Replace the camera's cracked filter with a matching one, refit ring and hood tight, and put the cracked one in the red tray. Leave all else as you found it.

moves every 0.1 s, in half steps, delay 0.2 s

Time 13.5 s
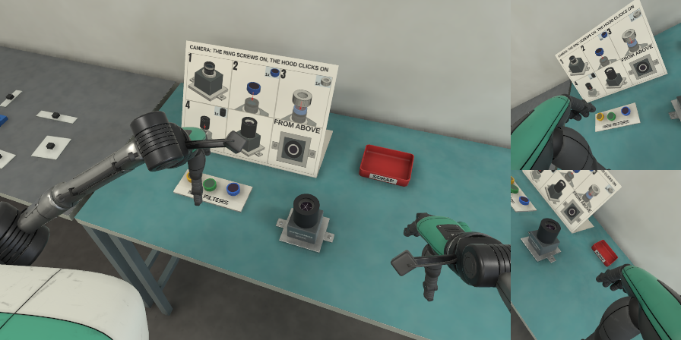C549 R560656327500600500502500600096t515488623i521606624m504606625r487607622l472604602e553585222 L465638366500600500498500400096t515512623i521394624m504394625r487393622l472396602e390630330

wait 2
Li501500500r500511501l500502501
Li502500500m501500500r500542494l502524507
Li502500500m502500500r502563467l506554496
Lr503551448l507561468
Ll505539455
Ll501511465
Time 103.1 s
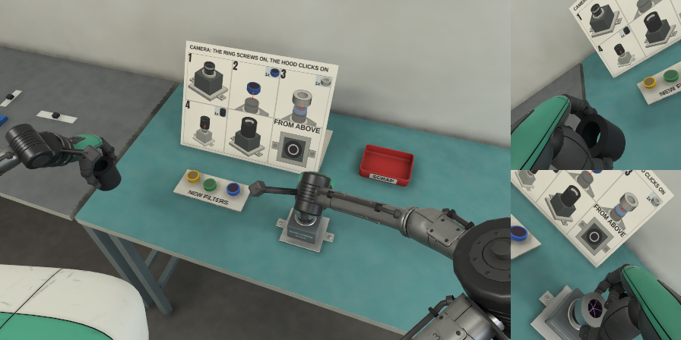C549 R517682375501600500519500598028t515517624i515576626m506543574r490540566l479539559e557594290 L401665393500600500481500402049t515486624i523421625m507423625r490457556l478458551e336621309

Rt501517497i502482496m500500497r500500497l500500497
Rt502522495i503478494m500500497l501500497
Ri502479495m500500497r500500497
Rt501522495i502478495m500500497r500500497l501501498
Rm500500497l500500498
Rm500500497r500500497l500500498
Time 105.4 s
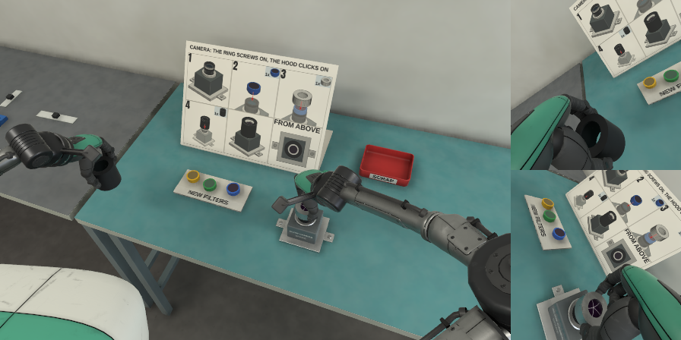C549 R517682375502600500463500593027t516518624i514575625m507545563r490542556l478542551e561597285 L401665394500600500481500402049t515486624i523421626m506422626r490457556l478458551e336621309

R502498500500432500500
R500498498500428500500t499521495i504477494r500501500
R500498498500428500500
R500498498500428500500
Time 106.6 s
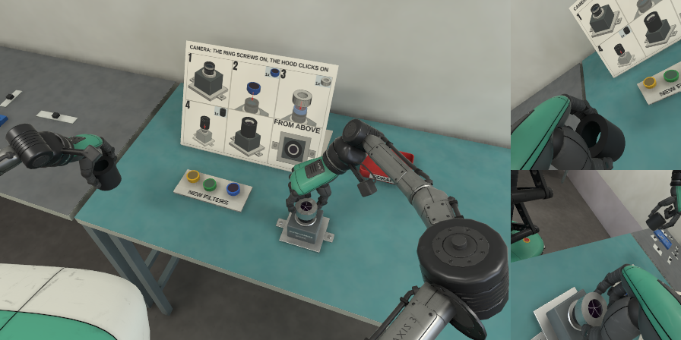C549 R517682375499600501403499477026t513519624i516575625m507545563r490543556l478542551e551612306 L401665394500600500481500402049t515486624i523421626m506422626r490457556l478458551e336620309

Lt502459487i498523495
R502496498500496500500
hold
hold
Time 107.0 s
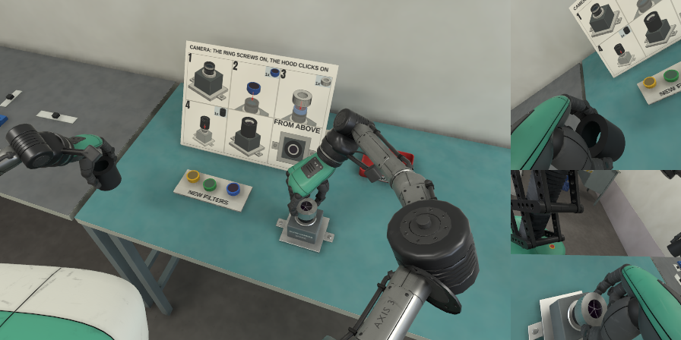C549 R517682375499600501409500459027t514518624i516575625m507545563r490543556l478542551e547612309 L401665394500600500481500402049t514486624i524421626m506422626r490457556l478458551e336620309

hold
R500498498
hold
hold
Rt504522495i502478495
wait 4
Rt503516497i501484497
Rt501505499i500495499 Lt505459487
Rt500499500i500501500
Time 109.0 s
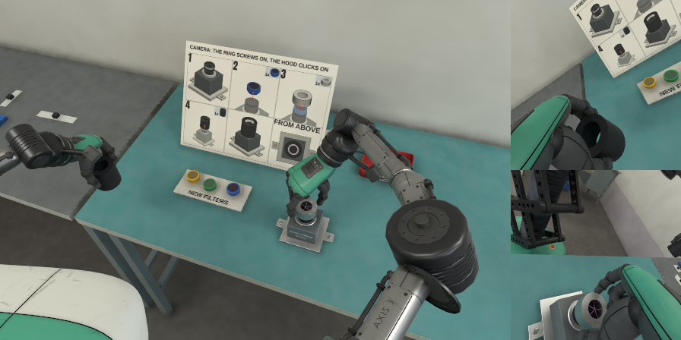C549 R517682375499600501409499459042t515508624i515585626m507544568r490541559l478540554e547612309 L401665393500600500481500402049t515486624i524421626m506422626r490457556l478458551e336620309

Rm500500505r500500502l500500502
R500498500500504500500
R500498500500516500500r500500502
R500498500500534500500r500500502l501500501
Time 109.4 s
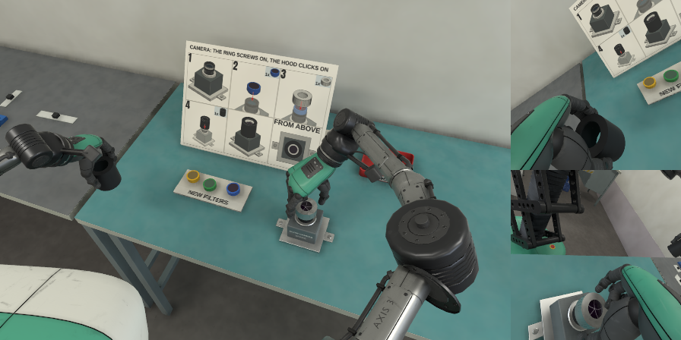C549 R517682375499600501408499460043t515507624i515586626m507544574r490541563l478540558e547612309 L401665393500600500481500402049t515486624i524421626m506422626r490457556l478458551e336620309

R500498500500556500500r500500502
R502498498500572500500
R502498498500578500500r500499501l500499501
R500498500502580500500
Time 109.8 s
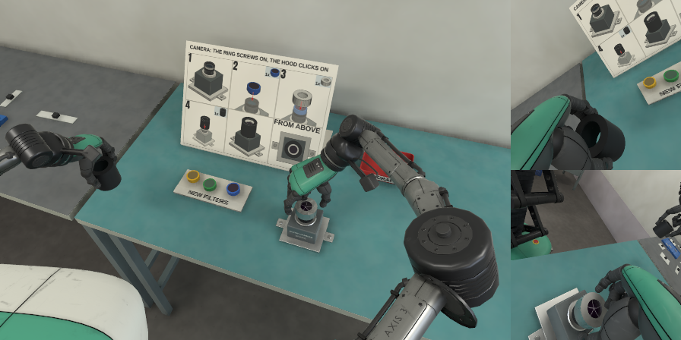C549 R517682375500600501400500493044t515507624i515586626m507544574r490541565l479540559e554610302 L401665393500600500481500402049t515486624i524421626m506422626r490457556l478458551e336620309

R500498500502580500500r500500501
R500498500502580500500
R500500498500580500500e516464456
R498500500500580500500
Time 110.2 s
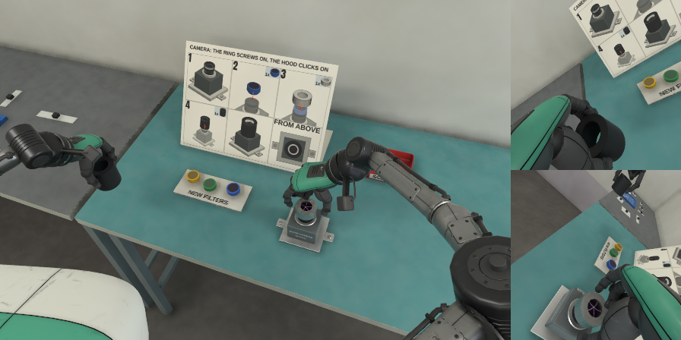C549 R517682375501600501412500547044t515507624i515586626m507544574r490540566l479539559e561607290 L401665393500600500481500402049t515486624i524421626m506422626r490457556l478458551e336620309

R496500500500580500500
R496500500502576500500e441388514
R498498500502556500500
R502496500500536500500
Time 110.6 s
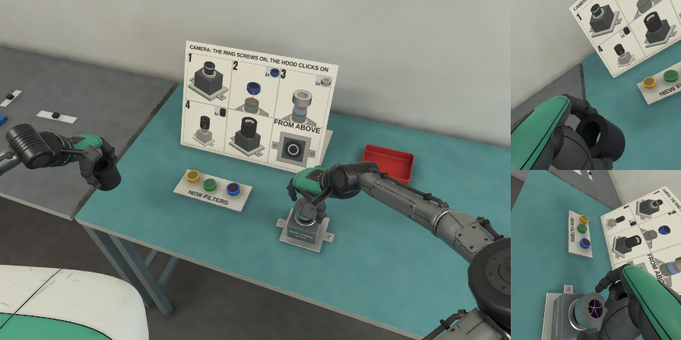C549 R516683375501600501448500586044t515507624i515586626m507544574r490540566l479539559e557592288 L401665393500600500481500402049t515486624i524421626m506422626r490457556l478458551e336620309

R502498500500526500500
R504498502500524500500e434444525
R502498500500522500500e444460520
R500500498498522500500e467478511
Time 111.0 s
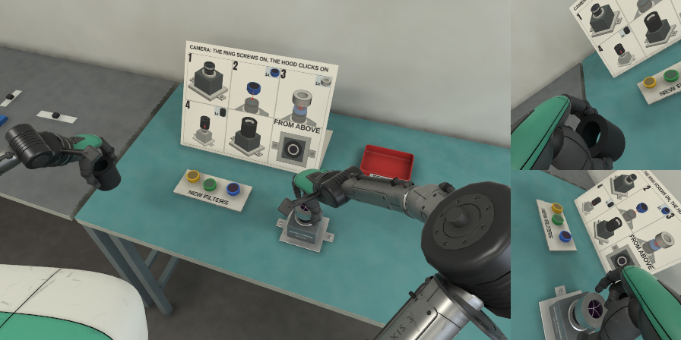C549 R517682375501600501469499595044t515507624i515586626m507544574r490540566l479539559e544577293 L401665393500600500481500402049t515486624i524421626m506422626r490457556l478458551e336621309

R498502498498526500500e492496503
R498500500500546500500e547534487
R500500500502566500500e575564482
R504496502502580500500e564572495
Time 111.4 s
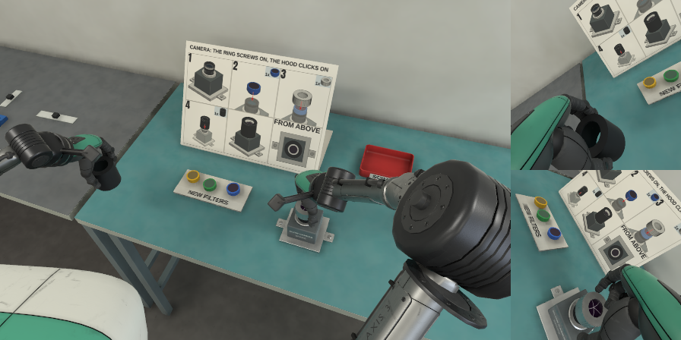C549 R516683374501600499488501599044t515507624i515586626m507544574r490540566l479539559e543577293 L401665393500600500481500402049t515486624i524421626m506422626r490457556l478458551e336620309

R502496502500582498500e528558517
R498498502500580498500e501540534
R496502500500580498500e484530544
R498500500500580500500e475526549
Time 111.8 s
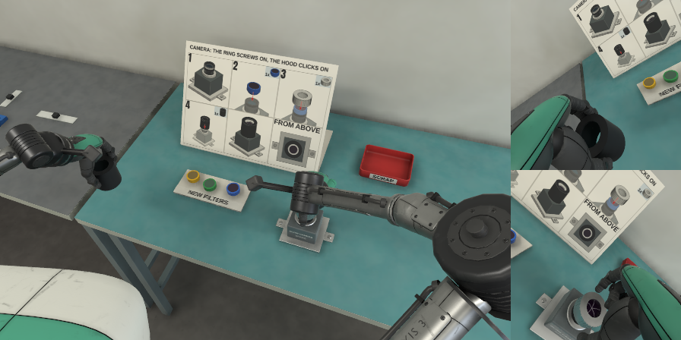C549 R517682375501600500542500591044t515507624i515586626m507544574r490540566l479539559e551589295 L401665393500600500481500402049t515486624i524421626m506422626r490457556l478458551e336621309

R500502498500578500500
R500500500500564502500
R500500500500548502500
R500500498500526502500
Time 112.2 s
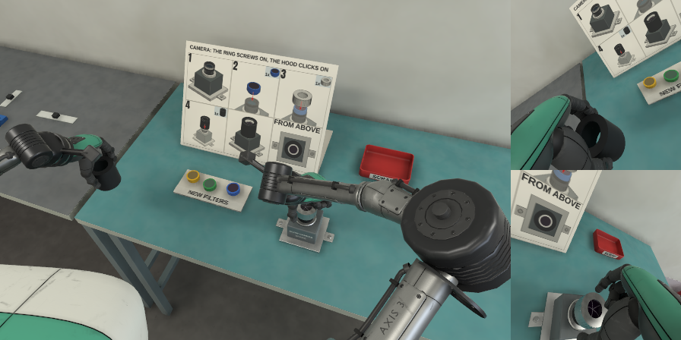C549 R517682375500600500582500558044t515507624i515586626m507544574r490540566l479539559e545592304 L401665393500600500481500402049t515486624i524421626m506422626r490457556l478458551e336620309

R500500498500510500500
hold
hold
hold
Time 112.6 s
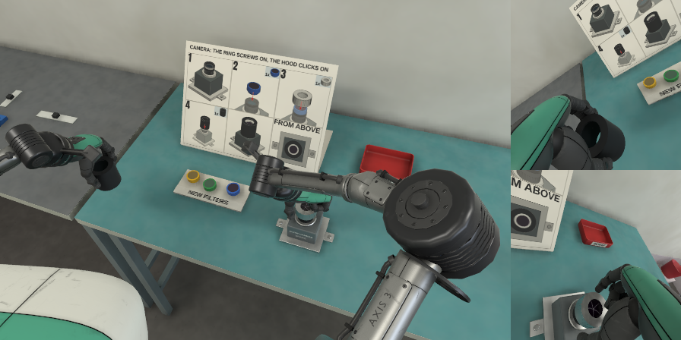C549 R517682375500600500588500548044t515507624i515586626m507544574r490540566l479539559e543592306 L401665393500600500481500402049t515486624i524421626m506422626r490457556l478458551e336620309

Rt500505500i500496500
hold
Ri500495500
Rt500504500i500495500
Ri500495500
Rt500503500i500495500
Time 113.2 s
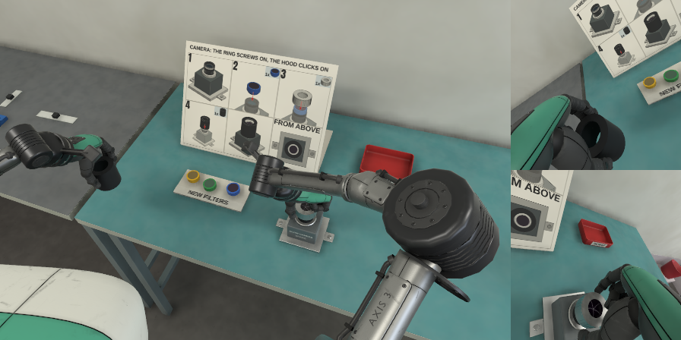C549 R517682375500600500588500548037t515511624i515582626m507544574r490540566l479539559e543592306 L401665393500600500481500402049t515486624i524421626m506422626r490457556l478458551e336620309

Rt500504500i500495500
Rt500504500i500495500
Rt500504500i500500499
Rt500501500i500498500
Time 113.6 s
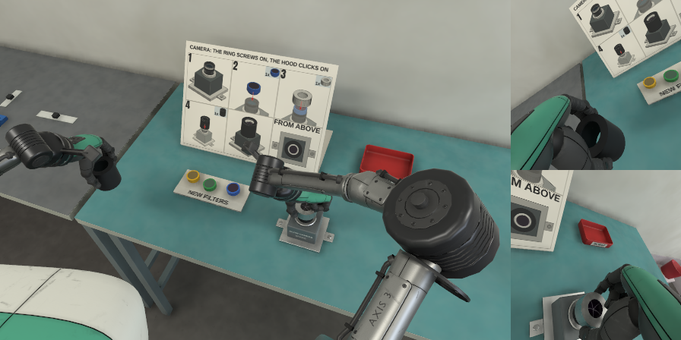C549 R517682375500600500588500548029t515516624i515577625m507544574r490540566l479539559e543592306 L401665393500600500481500402049t515486624i524421626m506422626r490457556l478458551e336620309

Rt501508499i501490499m500499499r500500498l500500499
Rt501516498i502481497m500500497r500500497l501500497
Rt502521496i503477495
Rm500500497r500500497l501501497
R500498500500492500500t501522495i502476494m500500497r500500497l501501497
R500498500500480500500m500500497
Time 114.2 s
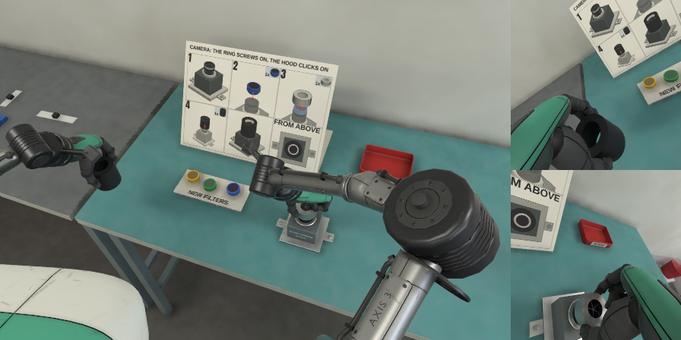C549 R517682375500600500588500548027t515518624i516575626m507544571r490540563l479539556e543592306 L401665393500600500481500402049t515486624i524421626m506422626r490457556l478458551e336620309

R500498500500462500500m500500497r500500497l500500498
R500498498500444500500e542508461
R500498498500432502500m500500497r500501497l500500498
R500498498500430502500
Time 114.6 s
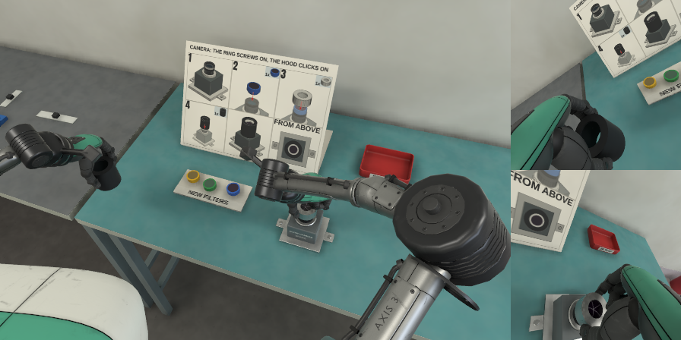C549 R517682375500600499574500567026t515518624i514575625m507544567r490540560l479540554e547592302 L401665394500600500481500402049t515486624i524421626m506422626r490457556l478458551e336621309

R500498498502428500500m500500497r500501498l500501498
R500498498502428500500
R500496498500428500500
R500498498500428502500t500522495m500501499r500501499l500501499 Lt505459487i497524495
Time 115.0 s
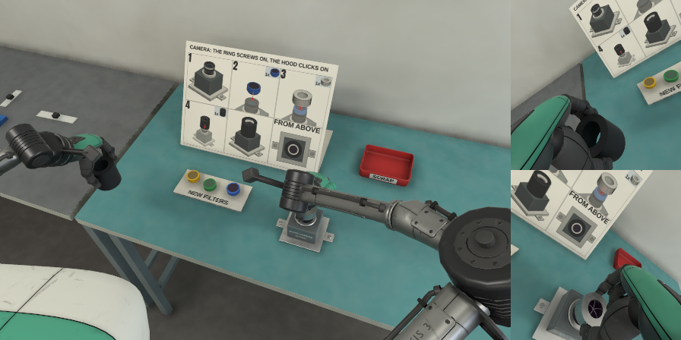C549 R517682375500600500533500594026t515518624i514575625m507544564r490541557l479541551e557595292 L401665393500600500481500402049t515486624i524421626m506422626r490457556l478458551e336621309

R500498498500428502500
R500498498500428502500
R502498498500430500500
R502496500500434500500e517532488
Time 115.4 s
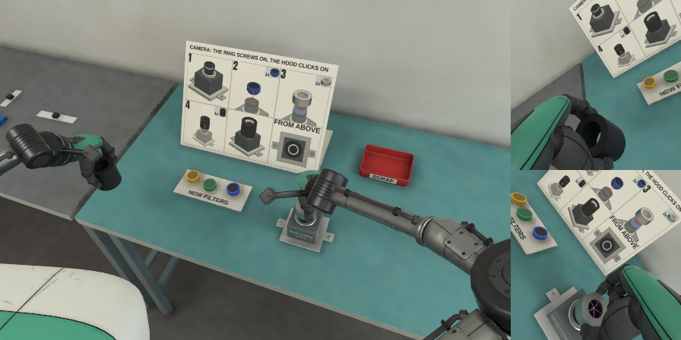C549 R516682375500600499484501599027t515518624i514575625m507545563r490542556l478542551e561598285 L401665393500600500481500402049t516486624i523421626m506423626r490457556l478458551e336621309

R502496500500434500500
R502498498500432502500
R502498498500430502500
R502498498500428502500
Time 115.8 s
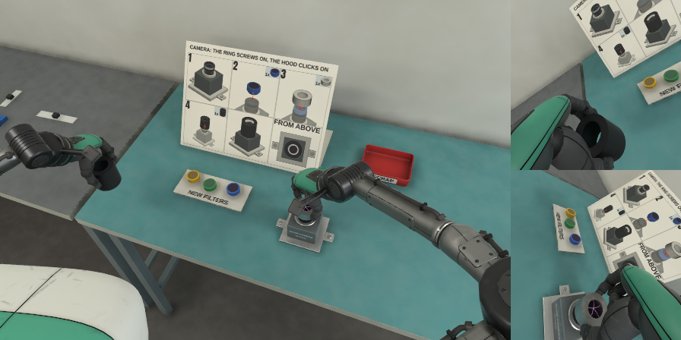C549 R517682375501600500442501581027t515518624i514575625m507545563r490542556l478542551e564605284 L401665393500600500481500402049t516486624i523421626m506423626r490457556l478458551e336621309

R502496498500428502500
R502496498498428500500e478508544
R502496498498428500500t499521495i504476494r499501499e467496554
R502496500498428500500 Lt502459487
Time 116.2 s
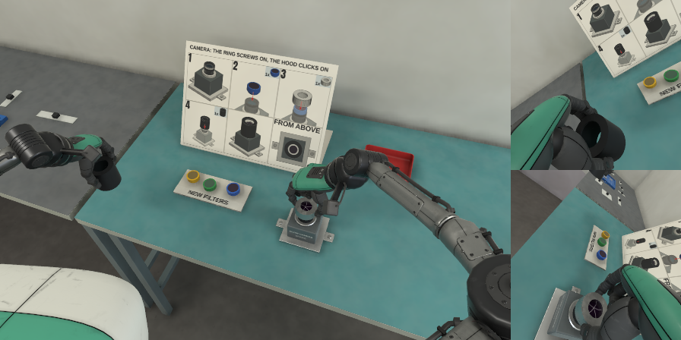C549 R517682375501600500410500544026t515519624i514575625m507545563r490542556l478542551e562610290 L401665394500600500481500402049t516486624i523421626m506423626r490457556l478458551e336621309

R502498500500428502500
R502498500500428500500
R500498500500432500500
R500498502498446500500
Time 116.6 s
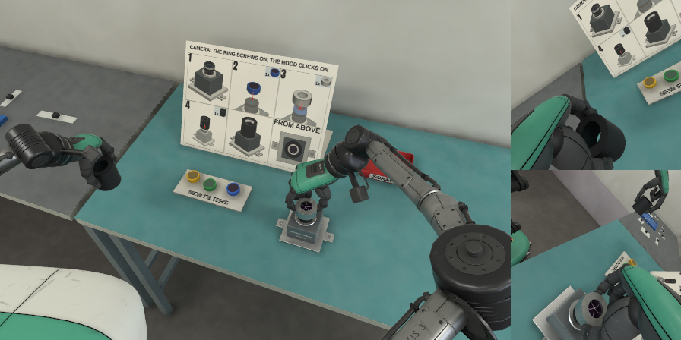C549 R517682375500600500400500496026t513519624i514575626m507545563r490543556l478542550e555611301 L401665393500600500481500402049t515486624i523421626m506423626r490457556l478458551e336620309

R500496502498462500500e465498534
hold
hold
R500498500
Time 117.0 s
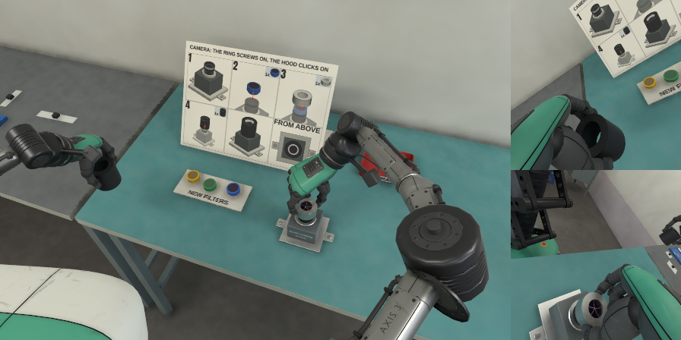C549 R517682375500600500405500468026t513519624i515575626m507545563r490543556l478542550e549611308 L401665393500600500481500402049t515486624i523421626m506423626r490457556l478458551e336620309

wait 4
R500496502t502521496
R500494502
hold
hold
R500492502
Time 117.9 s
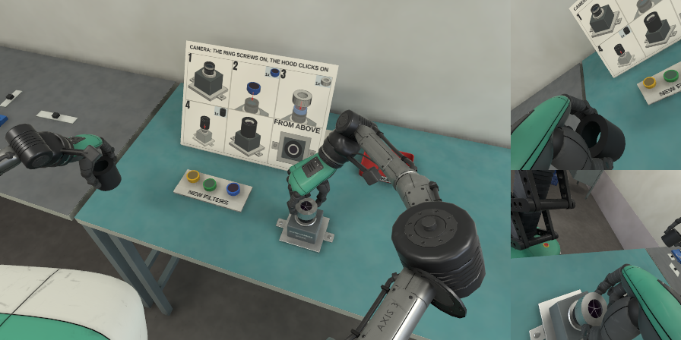C549 R517682375500600499405500469026t514519624i515575626m507545563r490543556l478542550e548611308 L401665393500600500481500402049t515486624i523421626m506423626r490457556l478458551e336620309

hold
R500500500
Lt501459487
hold
R500498500
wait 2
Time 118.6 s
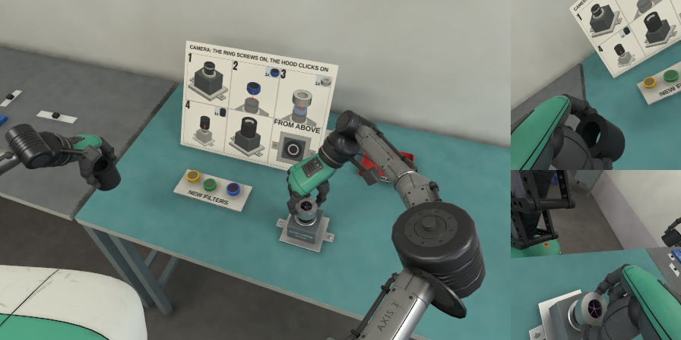C549 R517682375500600500405500469026t514519624i515575626m507545563r490543556l478542550e549611308 L401665393500600500481500402049t513486624i523421626m506422626r490457556l478458551e336620309

Rt502520496i503477495
Rt500510498i501489498
Rt500499500i499500500
Ri500501500 Lt505459487
Rt500499500i500501500
Rt500498500i500502500
Rt500497500i500503500
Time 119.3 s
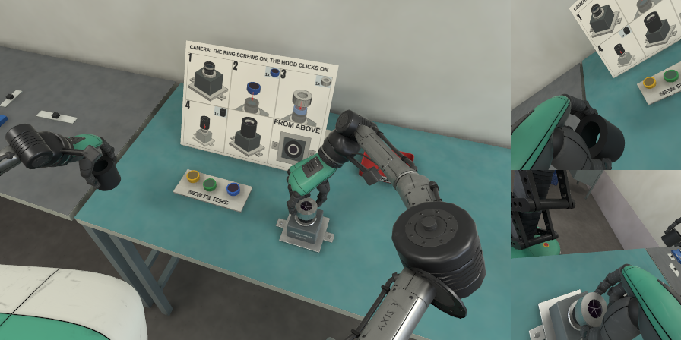C549 R517682375500600500405500469030t514516624i515577626m507545563r490543556l478542550e549611308 L401665393500600500481500402049t514486624i523421626m506422626r490457556l478458551e336620309

Rt500492500i500508500m500499504r500499502l500500503
Rt501491500i500508500m500500506r500498506l500499503
Rt501494500m500500506r500499505l501498506
Rm500500506l500499503
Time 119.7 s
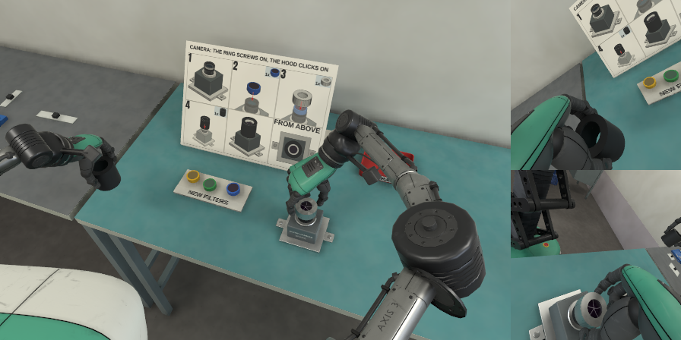C549 R517682375500600500405500469040t514510625i515584626m507544567r490542558l478541553e549611308 L401665393500600500481500402049t514486624i523421626m506423626r490457556l478458551e336620309

Rm500499505r501498504l501498503
Rl501499503
R500500500500510500500m500500502r500499503
R500500500500526500500r500500502
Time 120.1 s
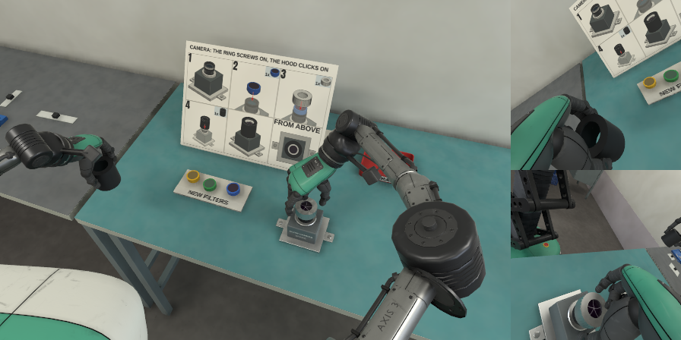C549 R517682375500600500405500469043t515507624i515586626m507544573r490539564l479539557e549611308 L401665393500600500481500402049t514486624i523421626m506423626r490457556l478458551e336620309

R500500500500550500500l500500501
R500500498500570500500r500501501l500500501
R502500498500582500500
R500498500500586500500
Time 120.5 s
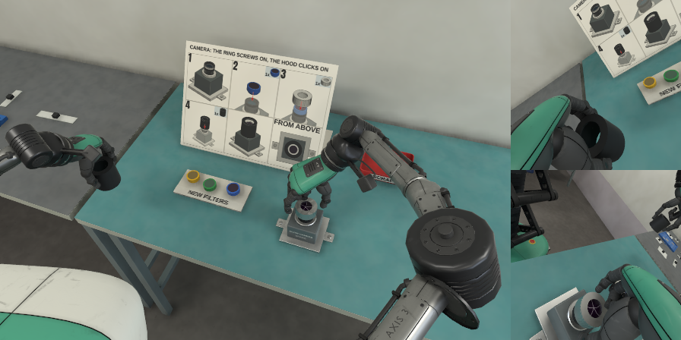C549 R517682375501600499400500499043t515507625i515586626m507544574r490540566l479539559e554609301 L401665394500600500481500402049t514486624i523421626m506423626r490457556l478458551e336620309

R498498500502586500500
R498498500502586500500
R500498500502586502500e512456459
R498498500500586502500 Lt505459487
